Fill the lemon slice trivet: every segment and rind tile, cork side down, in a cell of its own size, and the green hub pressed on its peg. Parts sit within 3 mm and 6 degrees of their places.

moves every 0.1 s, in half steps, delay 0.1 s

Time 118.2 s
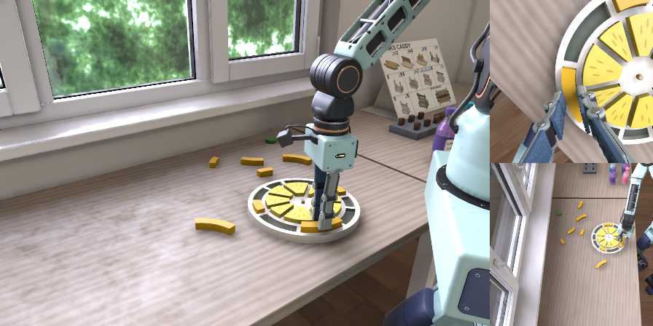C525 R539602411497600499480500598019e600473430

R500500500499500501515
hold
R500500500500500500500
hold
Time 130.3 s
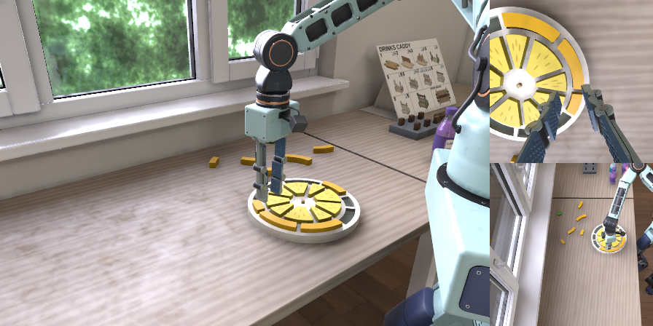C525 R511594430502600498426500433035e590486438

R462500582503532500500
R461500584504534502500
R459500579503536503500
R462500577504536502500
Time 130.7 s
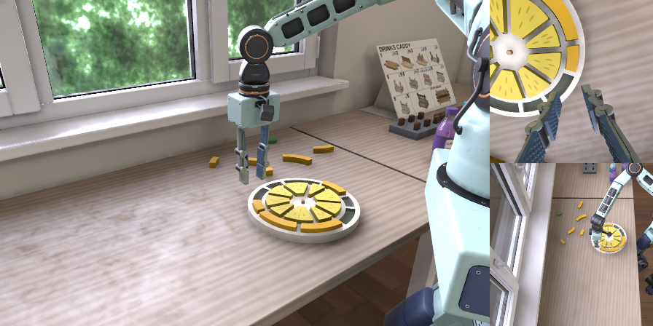C525 R503594446501600499413500451034e586489440

R464502575504536502500
R462502577506536503500
R464504575506536500500e453508500
R464502575506536500500e442502497
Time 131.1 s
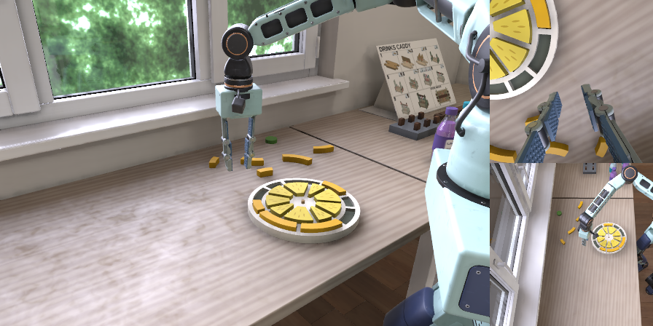C525 R495594463500600501403500477035e577493441

R462500580504536502500
R462502582504534502500
R462506582506532500500
R459506582506530500500
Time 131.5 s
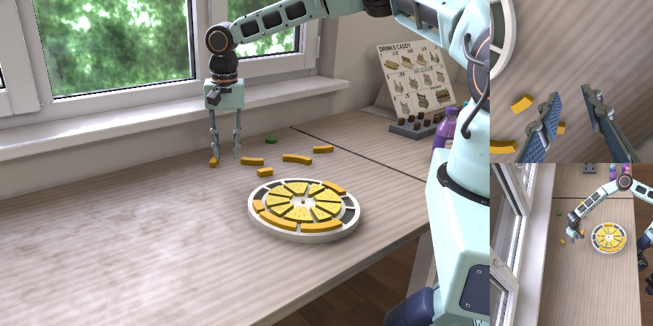C525 R487594480501600502400500503035e565498441

R462506580506526500500
R470514567504520502500
R476526550503514500500
R485534531504508499500
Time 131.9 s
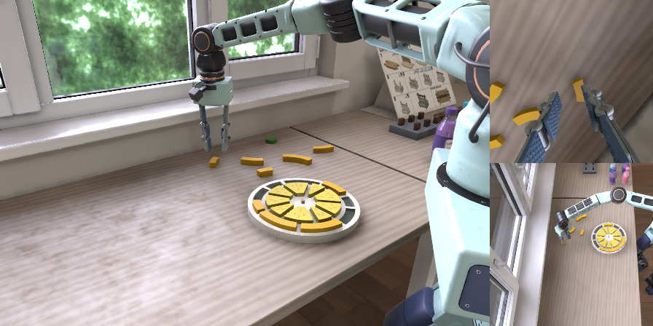C525 R480597496501600503402500521035e549509439

R493536513e475514488
R498532504503500500500
R499524501e493500496
R499520499501500501500
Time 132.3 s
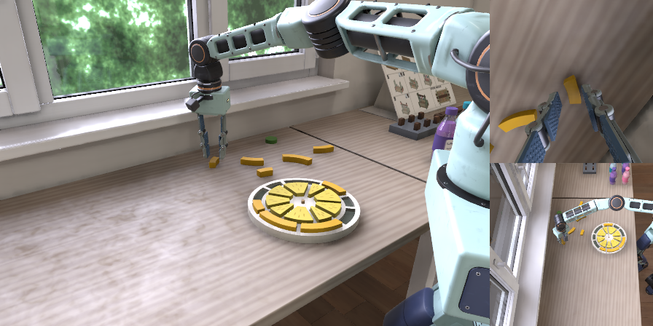C525 R478604498502600504403501524035e541515436

R500512503
R501508501
hold
hold
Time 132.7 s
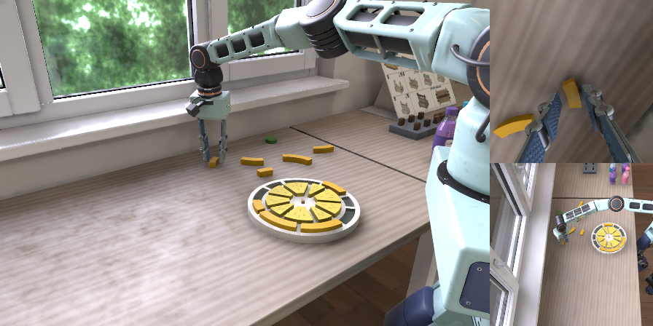C525 R478606498501600505403500524035e540515435

hold
hold
R500502500500500500479e493492496
hold
hold
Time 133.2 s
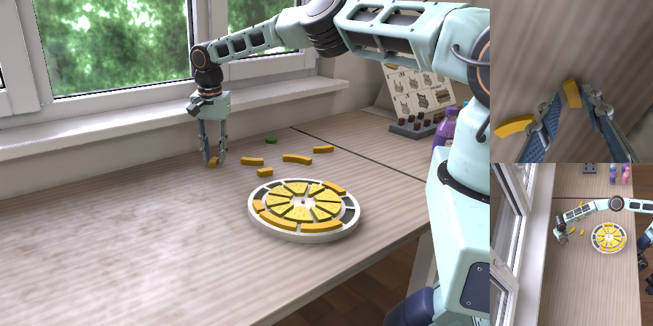C525 R478607498501600505403500524034e539514435

R500498500
hold
hold
R500500500500500500494
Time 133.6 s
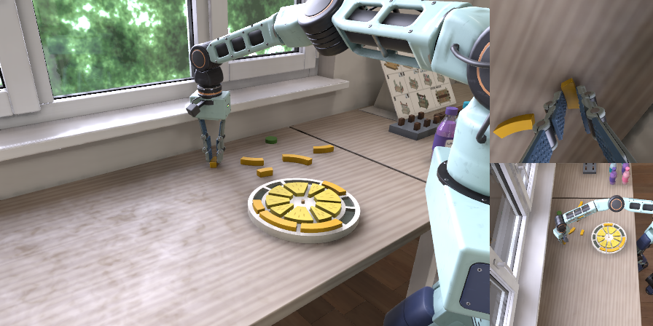C525 R478606498501600505403500524019e539514435

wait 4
R500482500
R501464499
R513452488500506500500
R528452471500514500500
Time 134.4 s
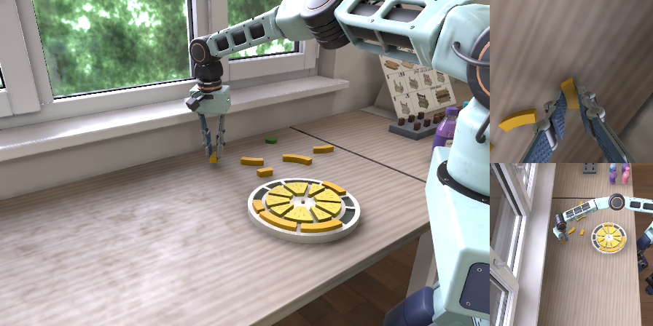C525 R479601498501600506403500524019e540511435

R548464455499522501500
R560480441497530500500e573426511
R563492438497534500500
R557496441497534500500e558454500
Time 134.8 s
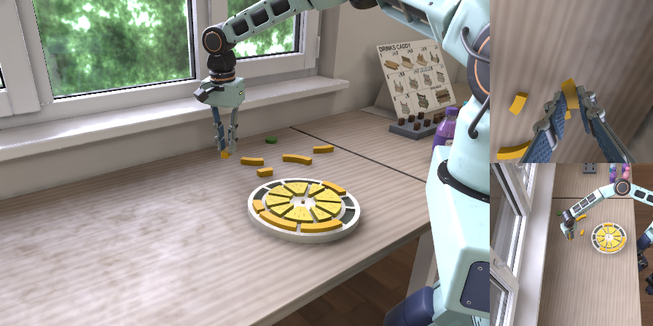C525 R489595488502600506409499542019e554494437

R555498442496536498500e557466499
R555494442497536500500
R555494445497536500500e554468496
R558496445499536499500
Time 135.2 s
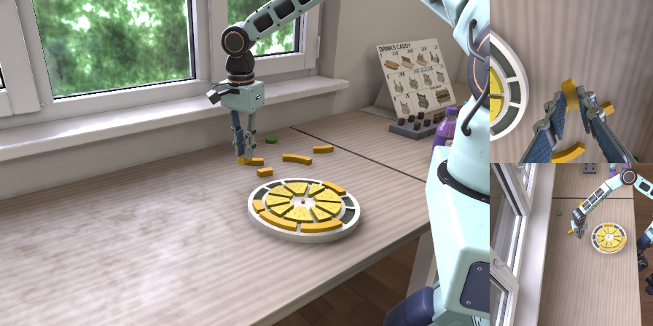C525 R502594475503600505424499565019e566483437

R557496447499534499500e544468489
R555498445499530499500
R550502451497522500500
R541508459497516500500
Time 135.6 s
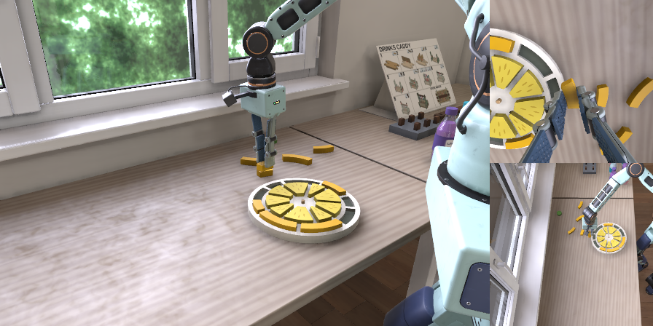C525 R514593463504600504441499581019e576475434

R525518477499510499500
R510526490499504499500
R503526497e505526514
R500518500
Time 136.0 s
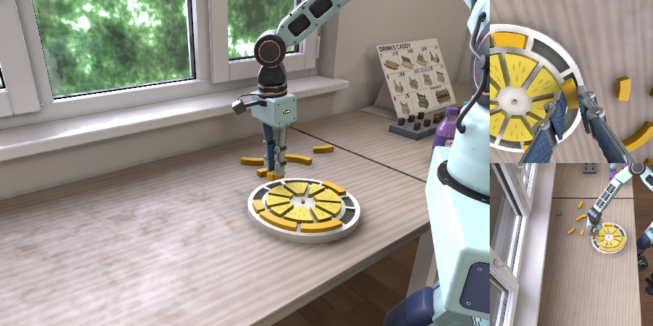C525 R519597458504600503446500584019e579473433

R500514500e505518509
R499510501
R501510501
R500506500
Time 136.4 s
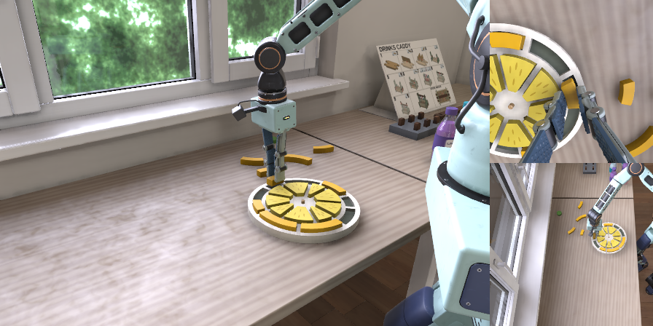C525 R519600458504600503446500584019e581477435

R500504500
hold
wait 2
R497500500
R497502500500502500500
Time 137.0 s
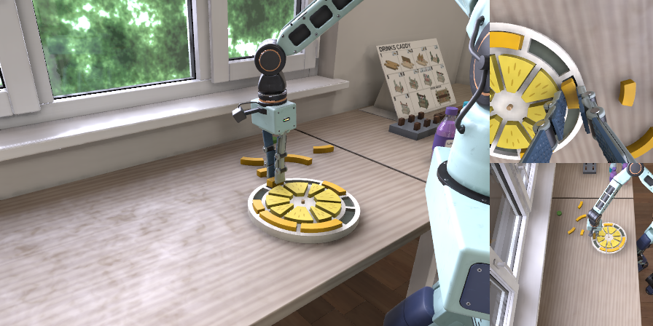C525 R519601458504600503446500584019e580478436

R499502501
hold
R500502500
hold
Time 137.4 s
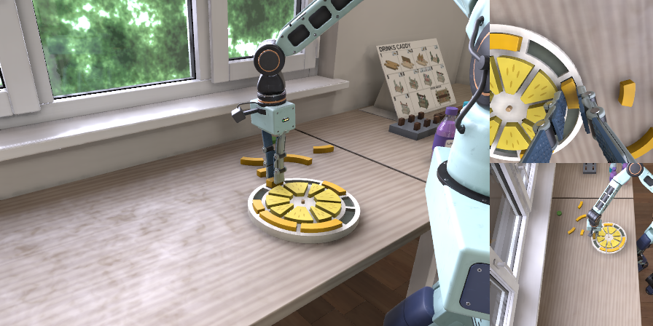C525 R519601459504600503447500585019e580478436

R500502500
hold
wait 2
R500502500
hold
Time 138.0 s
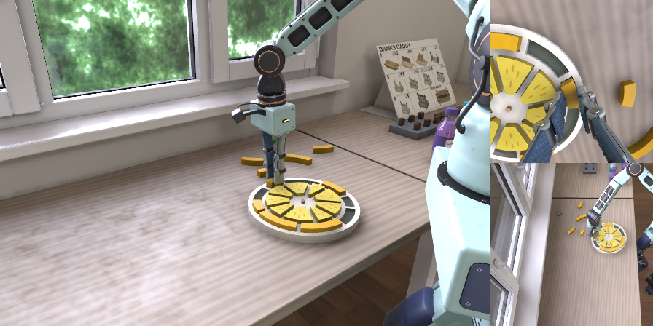C525 R519602459504600503447500585019e580479436

hold
hold
R500500500500500500515
hold
hold
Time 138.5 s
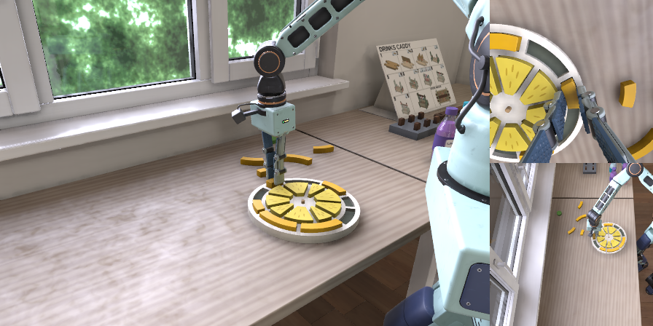C525 R519602459504600503447500585022e580479436

hold
hold
hold
R500482500
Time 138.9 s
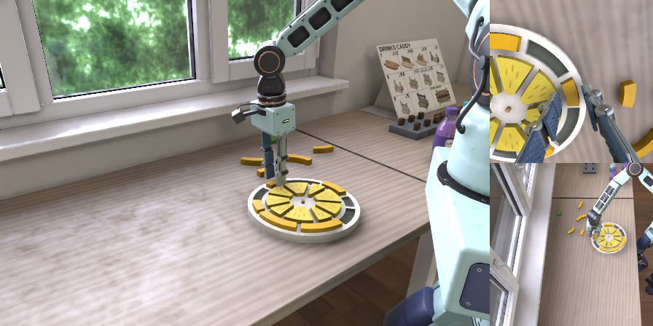C525 R519602459504600503447500585034e580479436

R504464507
R519458526500502500500
R533466546499504501500
R543478564499508501500
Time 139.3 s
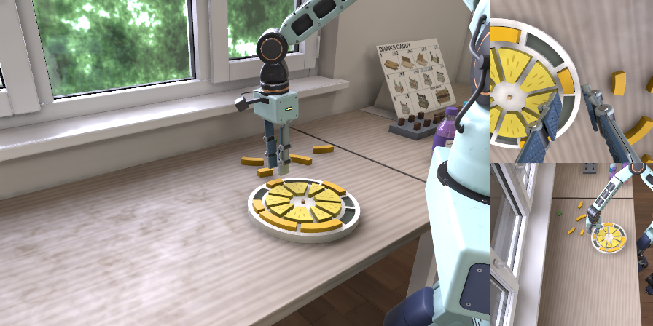C525 R521595462504600503448500585034e583476434

R550490574499510501500
R550498576498512504500
R551502578498512504500
R553506579500512503500
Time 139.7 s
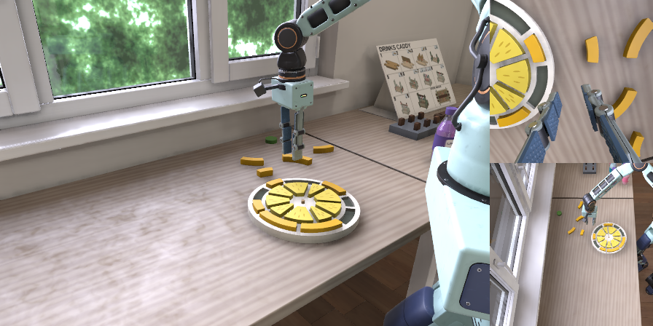C525 R532593479502600501455500589034e591479435

R554508578500514503500e518528510
R554504575500514503500
R556502577500514503500
R556504577500514503500
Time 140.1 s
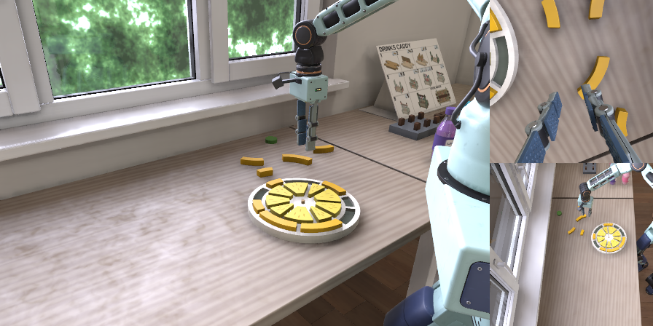C525 R544594496500600499464501593034e596486438

R553502577501512501500
R553502577501512501500
R552504575501510501500
R542516565501508501500
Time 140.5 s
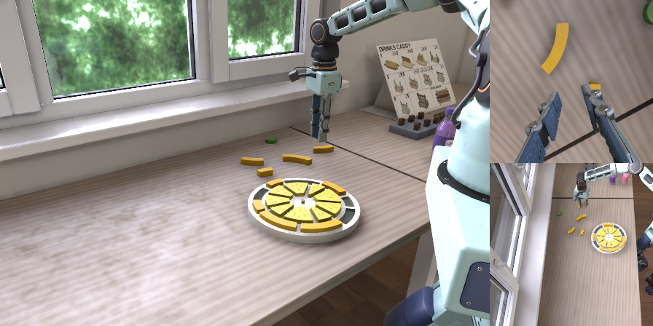C525 R556594513497600499473501596034e598496441

R531526553501506501500
R516536532
R505538514
R500532503
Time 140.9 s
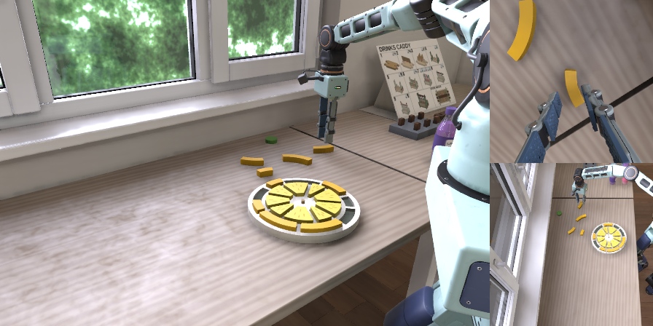C525 R562602522496600498477501597034e593509444

R500526500
R501520499
R500514500
hold
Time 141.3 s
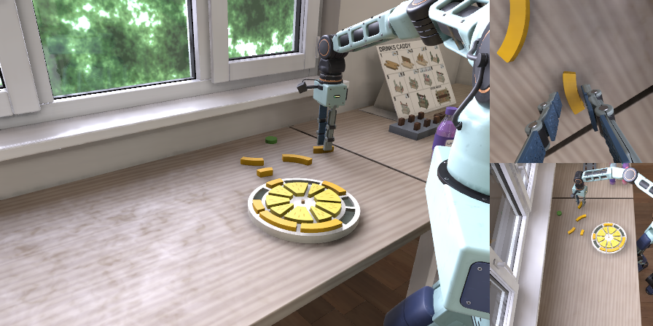C525 R562606522496600499477500597034e593511444

hold
hold
R500502500
R500502500500502500479
R500502500
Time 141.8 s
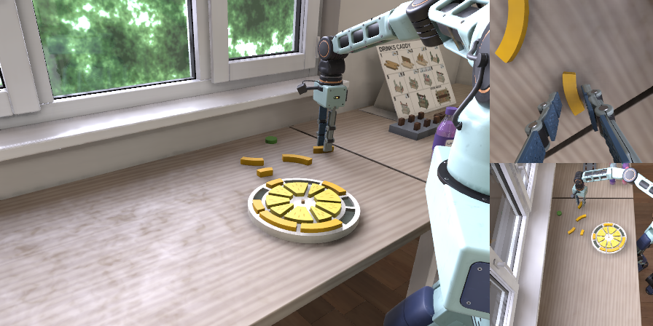C525 R562607522496600499477500597034e593511444

R500500500500500500500
hold
hold
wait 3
R500482500
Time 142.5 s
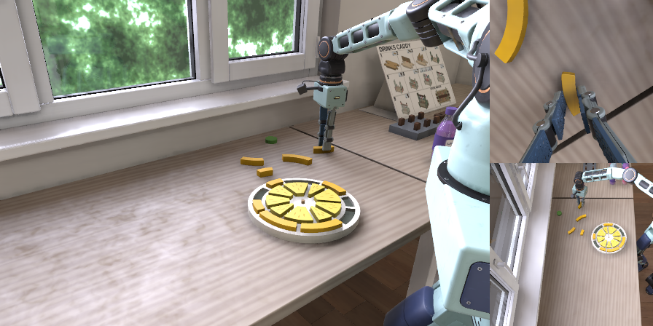C525 R562607522496600499477500597020e593511444

R500464497
R499448487500496500500
R497444473500492500500
R497456448500488500500
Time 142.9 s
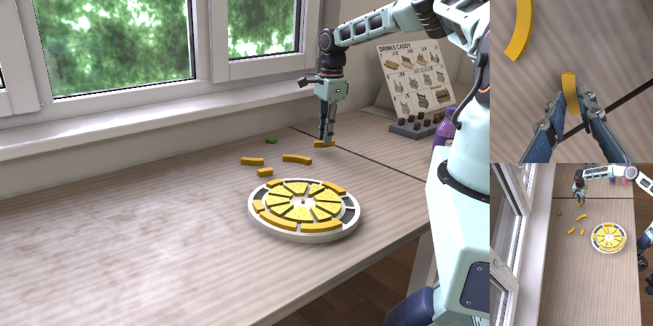C525 R562600521496600499476500597020e595506443

R497474423497484500500
R496488411497482500500
R494496406499480501500
R494500406499480501500
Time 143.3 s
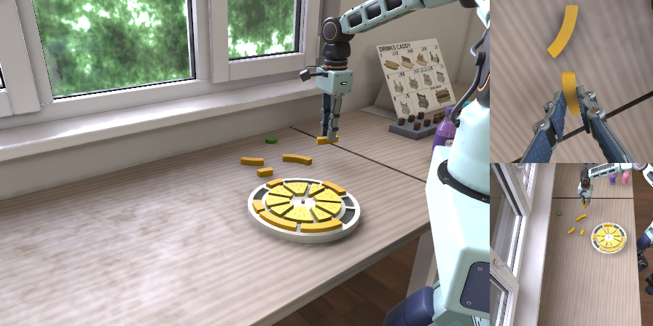C525 R561593506497600500465499594020e606492437

R494498409497478500500
R493498413497476500500
R493500413497476500500
R494502412497476500500e518470469
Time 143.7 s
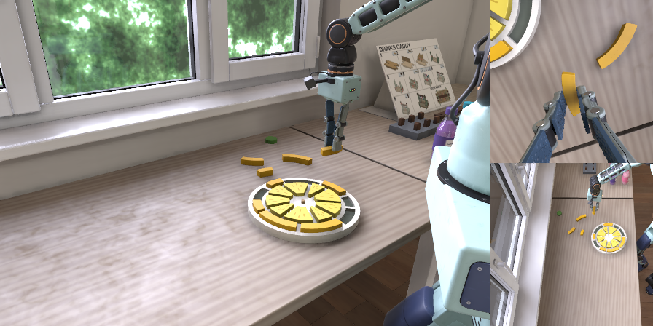C525 R560593486497600499450499587020e614482430

R496502411497474500500
R493500411499474501500
R494500409499476501500
R494504409497476500500
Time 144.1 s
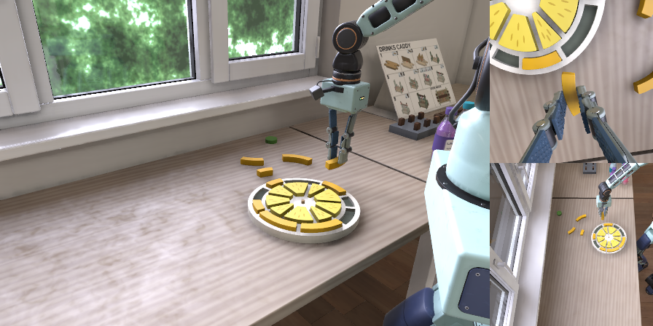C525 R558593467497600499434499576020e618474424

R494504409497476500500
R494504409497478500500
R494502412500480500500e492470480
R494500415500482500500
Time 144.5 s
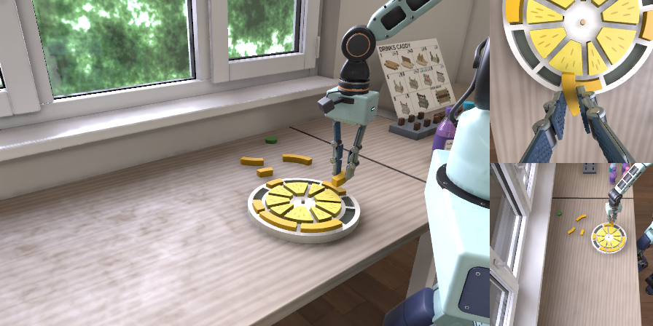C525 R557594446498600498422500563020e619468419

R494498418497486500500
R495502431497490500500
R496510446497492500500
R497520465497494500500
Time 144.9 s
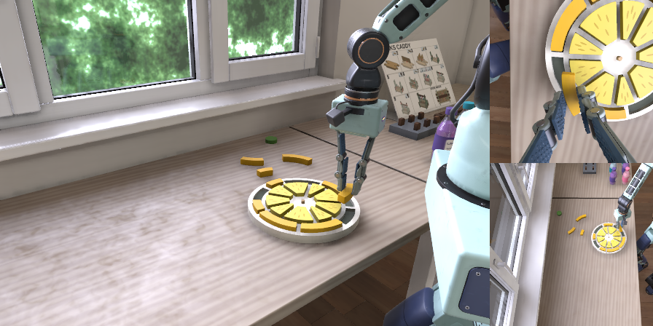C525 R556594429498600498416500554020e617462415

R501526483
R499522496
R500516500
R500512500
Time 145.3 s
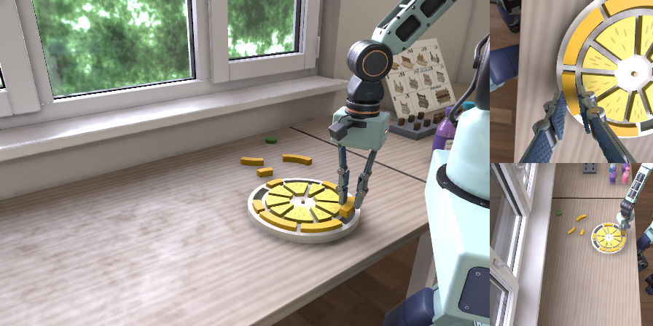C525 R556599424498600496414501551020e615465418

R501510499
R501508499
R500506500
hold
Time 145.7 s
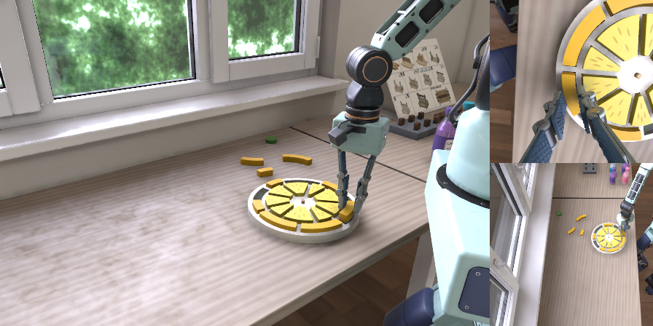C525 R556601424498600496414500551020e615467420

hold
hold
R501500501
R501502501503498500500
R501504501
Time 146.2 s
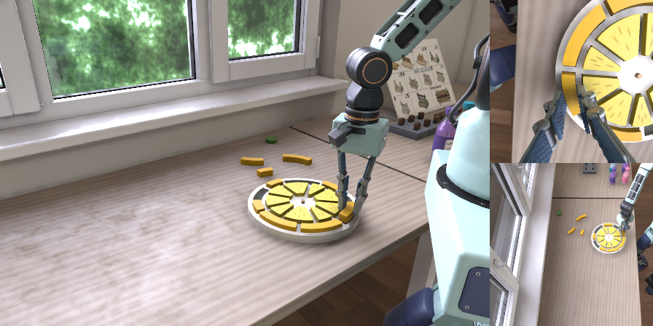C525 R556601424498600497414500551020e615467420

R503504500
R503504500
hold
R500502500
